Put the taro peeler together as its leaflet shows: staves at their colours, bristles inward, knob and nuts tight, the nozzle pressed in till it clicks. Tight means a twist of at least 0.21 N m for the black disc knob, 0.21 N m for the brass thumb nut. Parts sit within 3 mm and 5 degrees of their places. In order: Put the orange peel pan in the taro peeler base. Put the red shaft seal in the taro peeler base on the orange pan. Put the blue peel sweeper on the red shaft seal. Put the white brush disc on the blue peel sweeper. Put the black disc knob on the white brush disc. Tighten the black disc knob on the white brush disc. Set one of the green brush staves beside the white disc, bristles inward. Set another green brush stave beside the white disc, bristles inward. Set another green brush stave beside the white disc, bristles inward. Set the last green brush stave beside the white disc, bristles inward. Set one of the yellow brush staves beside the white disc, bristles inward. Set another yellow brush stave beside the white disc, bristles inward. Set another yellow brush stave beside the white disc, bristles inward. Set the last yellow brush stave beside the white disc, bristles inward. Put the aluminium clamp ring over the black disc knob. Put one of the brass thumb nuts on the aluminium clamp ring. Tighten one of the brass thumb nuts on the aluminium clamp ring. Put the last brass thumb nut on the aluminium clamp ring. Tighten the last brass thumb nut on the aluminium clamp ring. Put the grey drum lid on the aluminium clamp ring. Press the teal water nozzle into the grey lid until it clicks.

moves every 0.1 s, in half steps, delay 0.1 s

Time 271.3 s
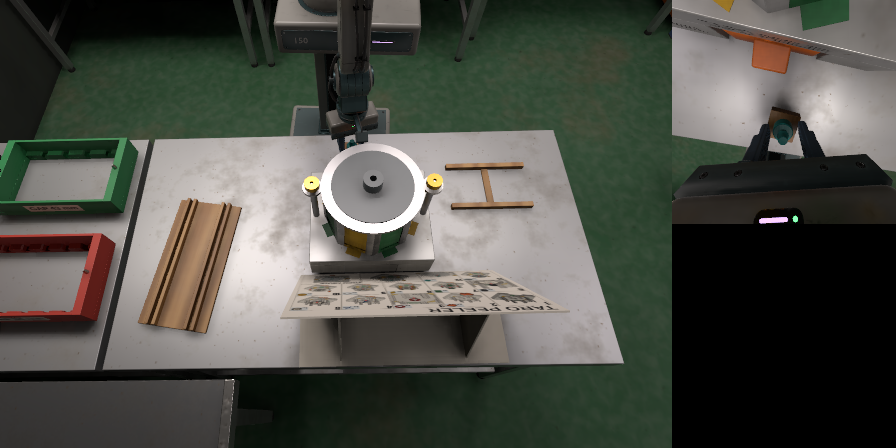C564 R504707400500600498404499473027e502560411

hold
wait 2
R503468501
R503432501
R501400496
R500388487
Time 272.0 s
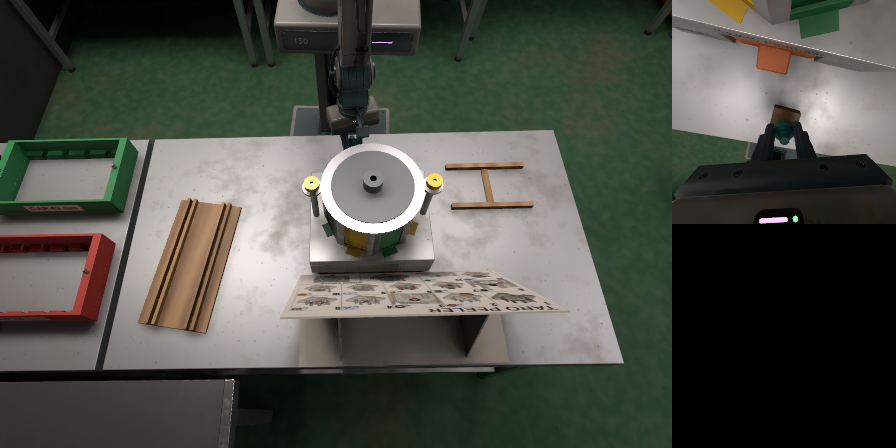C564 R505700400500600498404499473026e501554416

R503382473
R507382461
R510386445502502499500
R509394433
R510404417500504500500
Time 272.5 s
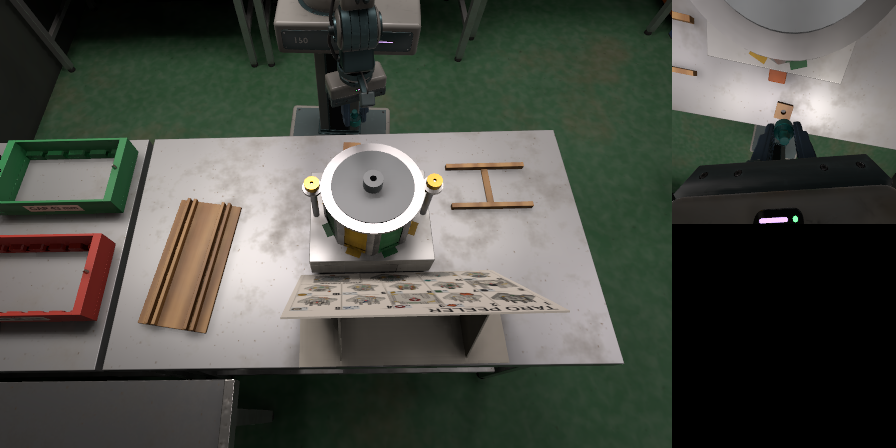C564 R506671393500600498404499473026e498536439

R511416409
R514428399501502502500
R513442391501504502500
R517456385500504500500
R520472391
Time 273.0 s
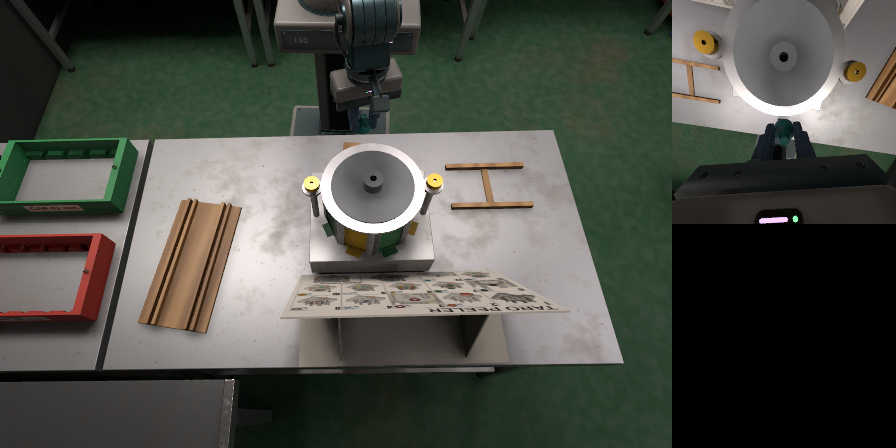C564 R509650369499600499403499476025e499536439

R516496411498502501500
R511520436498502501500
R505534466
R500534487
R497522499
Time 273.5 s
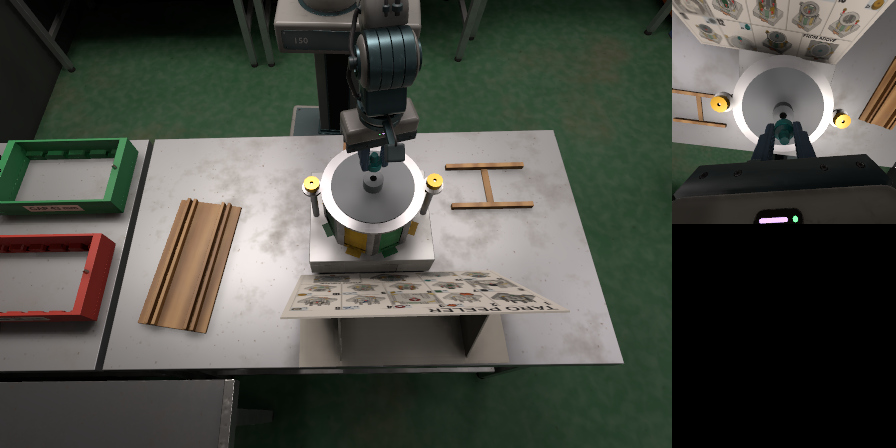C564 R512650349499600499403499478025e501546425

hold
R500500500
hold
R500500500
R502504499
R503506501
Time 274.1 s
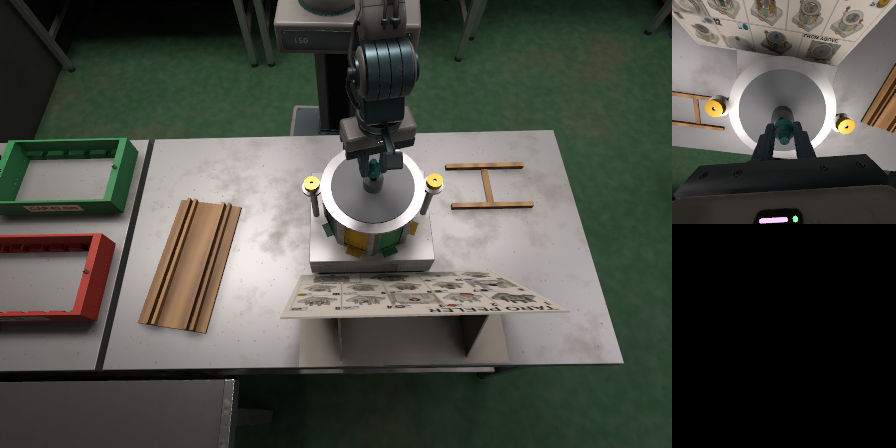C564 R512653348499600498403499478025e501547424

R503508501
R500510500
R500512500
R500512500
R500512500
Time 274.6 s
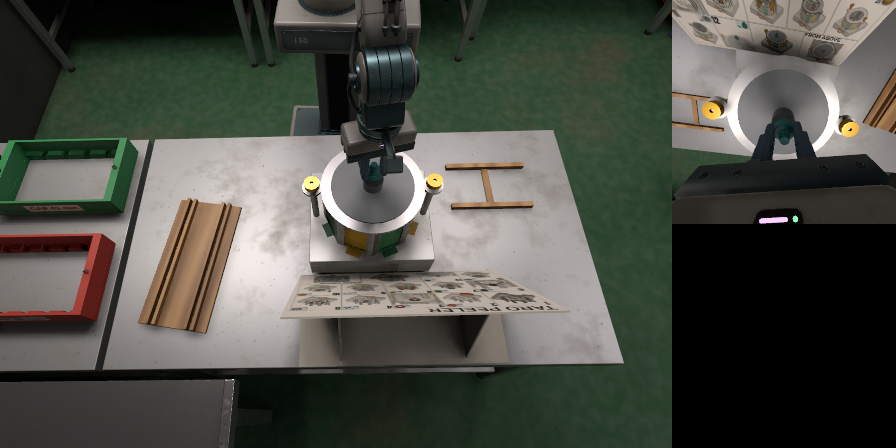C564 R513655348499600498403499478025e501547423

R500514500
R500516500
R500516500
R500518500
R500520500
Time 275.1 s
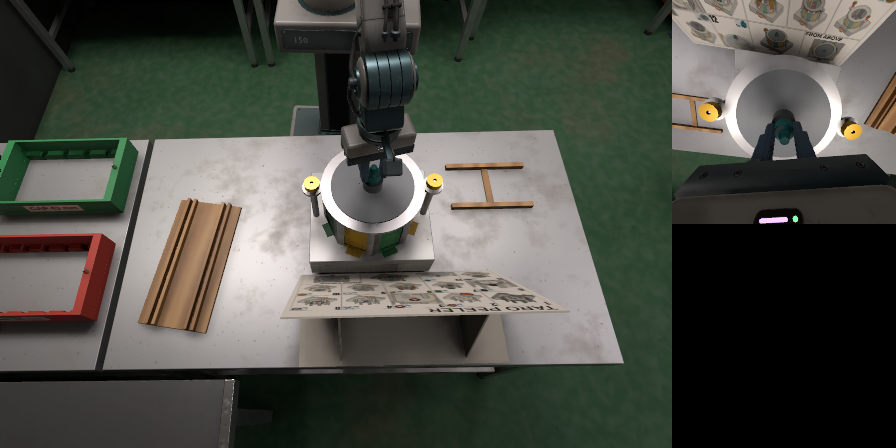C564 R513657348499600498403499478025e502548422

R500520500
R500520500
R500522500
hold
R499502498
hold
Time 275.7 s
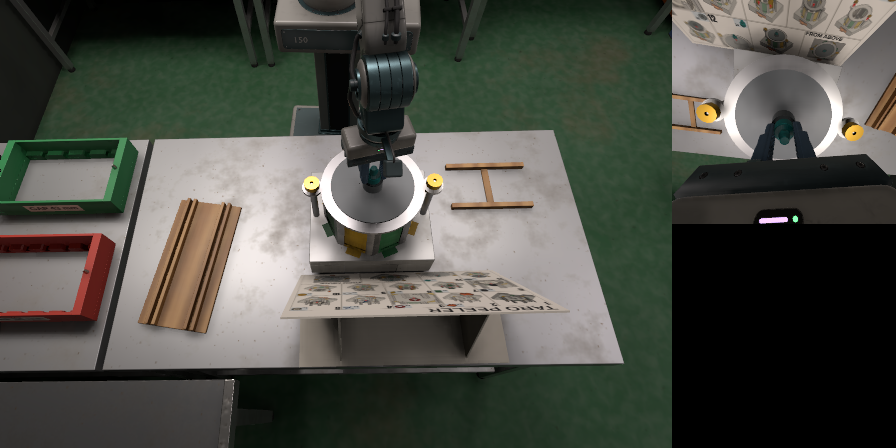C564 R513658348499600498403498478025e502549421

hold
hold
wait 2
R501502504
hold
hold
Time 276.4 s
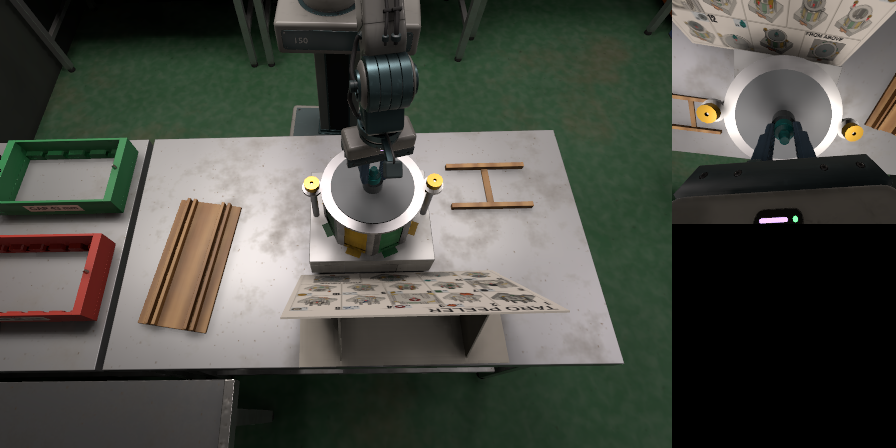C564 R513658348499600498403498478025e502549422

R501502502
hold
hold
R500500500500500500500
hold
hold
hold
R500500500500500500519
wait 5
